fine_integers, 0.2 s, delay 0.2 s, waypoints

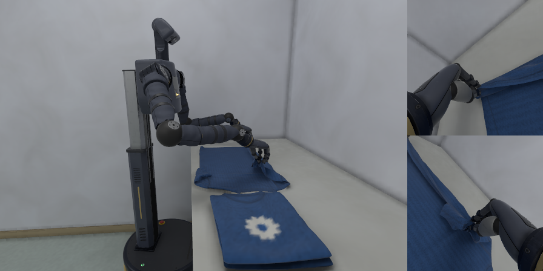R 556 -176 88, 24 16 -96, 81 52 28, 0, tips 15 40 125, 22 51 126, 1 50 126, -12 47 122, -28 49 109. L 554 328 51, 19 4 -98, -96 -20 -20, 0, tips 14 -37 125, 21 -50 126, 4 -51 126, -13 -47 122, -28 -49 109. Base. Camera 378 -1178 447, -9 97 -23, 100 9 -2
55644,-17612,8781,14312,26155,3815,0,1465,3962,12502,2207,5120,12596,140,5033,12579,-1239,4675,12175,-2803,4914,10947,55406,32765,5081,-23159,18809,-1900,0,1430,-3692,12479,2148,-5044,12570,426,-5099,12593,-1270,-4704,12192,-2765,-4888,10915,0,0,0

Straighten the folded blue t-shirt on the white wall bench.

53155,-17841,6281,14276,26158,3884,0,2044,7952,10334,1794,2672,11370,476,3970,11922,-1235,4732,12108,-2798,4910,10947,54012,32637,4081,-22774,18471,-2528,0,1994,-7667,10350,1823,-2675,11341,490,-3875,11896,-1270,-4698,12192,-2750,-4915,10913,-3,1,1
